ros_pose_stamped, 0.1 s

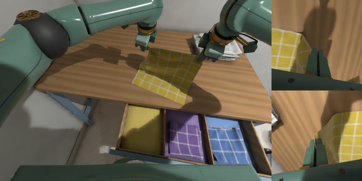R 537 -273 959, 31 -7 -95, -88 36 -31, 2. L 634 -38 938, 34 1 -94, 88 -36 31, 2. Base. Head 0 57. Camera 172 0 1274, 54 0 -84, 0 -100 0
right_pose: {position: {x: 0.5365, y: -0.2735, z: 0.9590}, orientation: {x: -0.555, y: 0.816, z: -0.118, w: 0.109}}
right_gripper: {position: 0.0018}
left_pose: {position: {x: 0.6338, y: -0.0383, z: 0.9383}, orientation: {x: 0.811, y: 0.559, z: 0.145, w: 0.092}}
left_gripper: {position: 0.0018}
base: {forward: 0.0000, left: 0.0000, turn_left: 0.000}
head: {pan: -0.002, tilt: 0.996}

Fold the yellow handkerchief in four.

right_pose: {position: {x: 0.5481, y: -0.2787, z: 0.9544}, orientation: {x: -0.555, y: 0.816, z: -0.119, w: 0.110}}
right_gripper: {position: 0.0000}
left_pose: {position: {x: 0.6484, y: -0.0435, z: 0.9306}, orientation: {x: 0.811, y: 0.558, z: 0.147, w: 0.095}}
left_gripper: {position: 0.0000}
base: {forward: 0.0000, left: 0.0001, turn_left: 0.000}
